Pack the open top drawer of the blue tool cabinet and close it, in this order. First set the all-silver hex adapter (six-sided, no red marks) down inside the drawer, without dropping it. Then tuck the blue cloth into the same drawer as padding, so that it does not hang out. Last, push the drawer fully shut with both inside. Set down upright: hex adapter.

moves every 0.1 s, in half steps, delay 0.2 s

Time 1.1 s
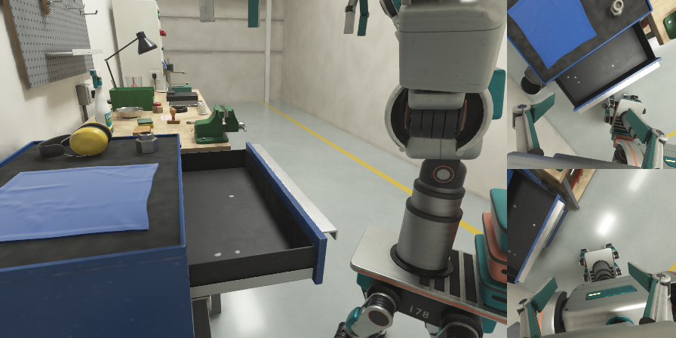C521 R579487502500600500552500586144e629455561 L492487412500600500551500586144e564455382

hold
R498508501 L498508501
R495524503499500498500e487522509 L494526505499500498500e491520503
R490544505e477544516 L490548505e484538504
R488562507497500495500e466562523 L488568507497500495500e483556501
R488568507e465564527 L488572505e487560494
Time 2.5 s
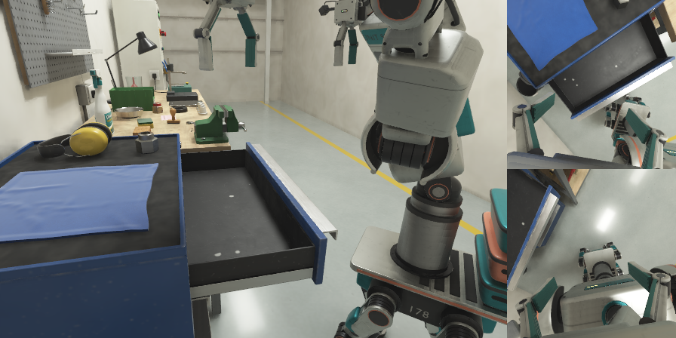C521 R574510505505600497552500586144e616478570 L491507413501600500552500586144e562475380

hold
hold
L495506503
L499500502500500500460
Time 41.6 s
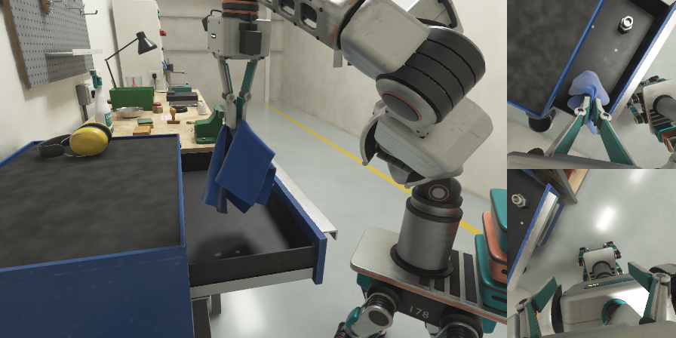C521 R574510504505600497552500586144e616478570 L494532399495600508586500551008e557507350

L494550513496504499500
L492546519
L492542527498504499500
L492540533
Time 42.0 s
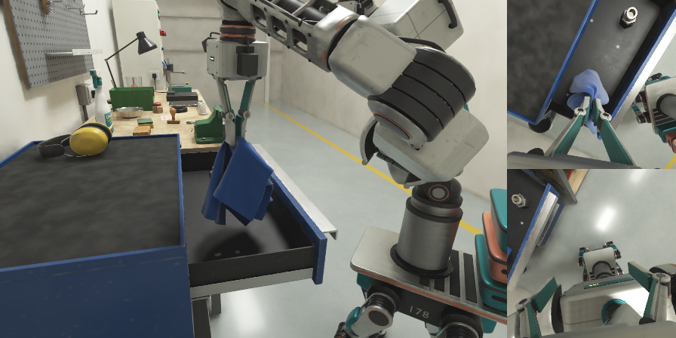C521 R574510504505600497552500586144e616478570 L493541401496600506587500550008e554513348

L491538537499504498500
L491538539
L491538539
L491536537500504500500
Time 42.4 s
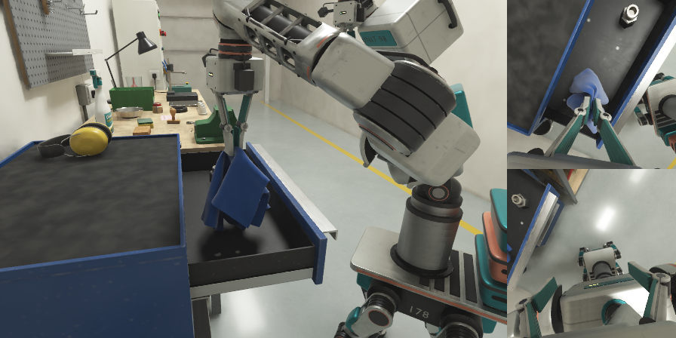C521 R574510504505600497552500586144e616478570 L492548407497600505588500548008e549515350

L489536536500504500500
L489538536500504500500
L489540538500504500500
L491540539
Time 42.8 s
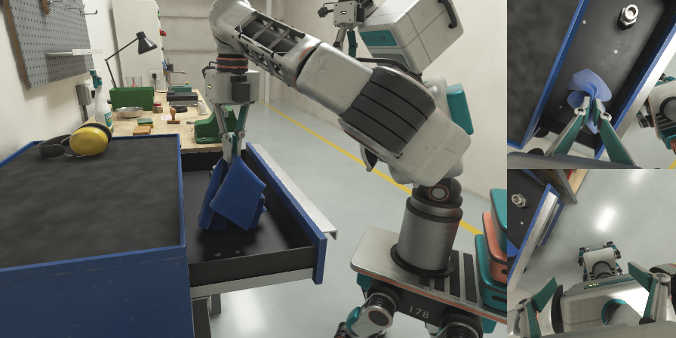C521 R574510504505600497552500586144e616478570 L490554413498600504588500547008e545517351

L491538537501504498500
L491538537
L491536537498502499500
L491536537498502499500
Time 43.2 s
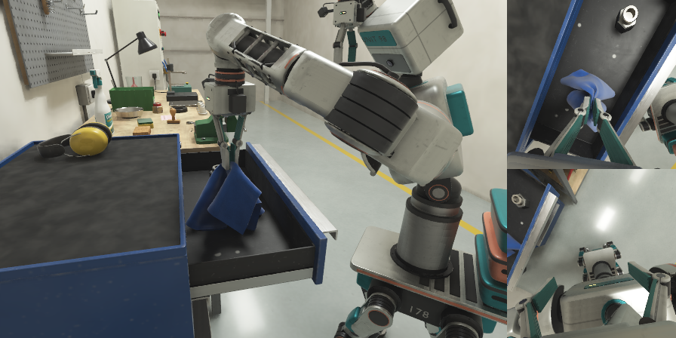C521 R574510504505600497552500586144e616478570 L489561419499600503589500546008e541517354

L489536536
L489538536500504500500
L489538538
L491538539500502500500
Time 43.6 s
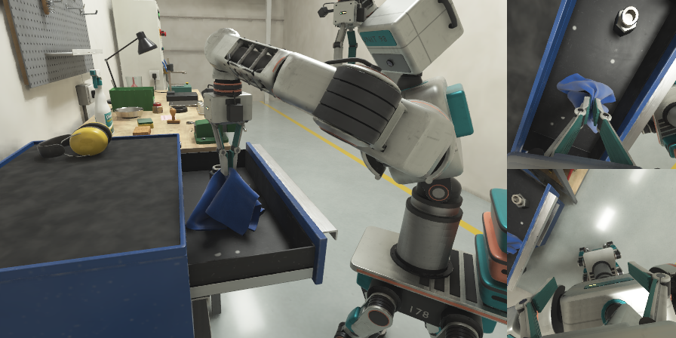C521 R574510504505600497552500586144e616478570 L487567426499600502589500545008e537516358

L490536541498502499500
L491536539
L490536541
L491538539501502498500e472502525
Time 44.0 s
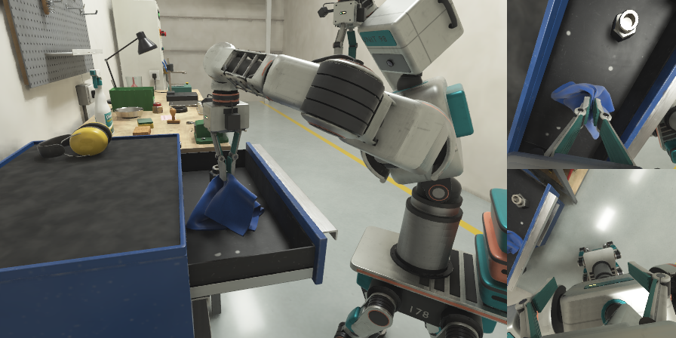C521 R574510504505600497552500586144e616478570 L485574433499600500590501544008e533514363

L491538537
L492540533
L493544529500502500500
L494544527
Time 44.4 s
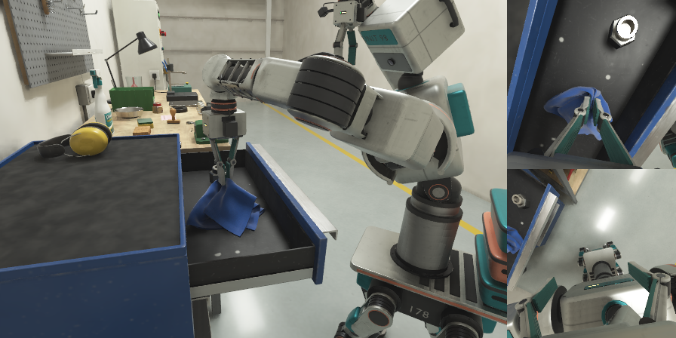C521 R575510504505600497552500586144e616477570 L484580439500600500590500544008e529514368

L494540521
L495532515
L497524512
L497520510
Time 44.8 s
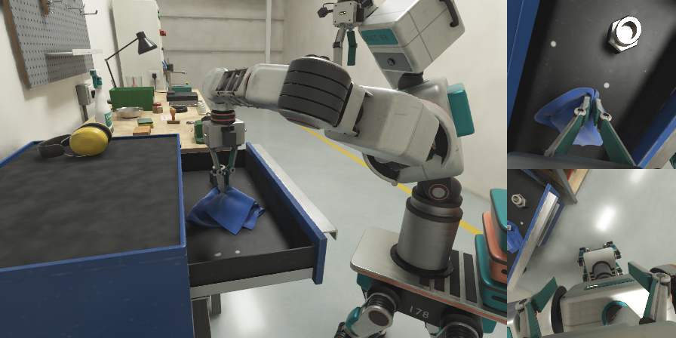C521 R574510504505600497552500586144e616477570 L483587443500600499590500543008e525514371

hold
hold
hold
hold
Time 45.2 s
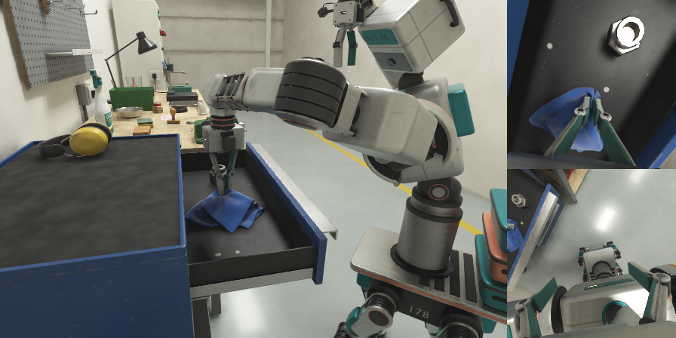C521 R574510504505600497552500586144e616478570 L482590444500600500590500543008e524515372

L500500500500500500540
L500502500500500500540
L500500500500500500539
hold
hold
